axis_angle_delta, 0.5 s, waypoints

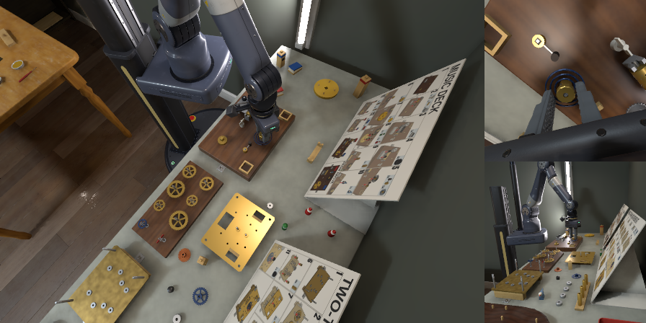R 375 -209 67, 0 -1 -100, -66 75 -1, 31. Base. Camera 470 -598 720, -18 39 -90, 96 27 -8

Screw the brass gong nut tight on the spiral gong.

position: 0.0 0.0 0.0; rotation: 0.00 0.01 1.00 64.4
base: 0.0 0.0 0.0
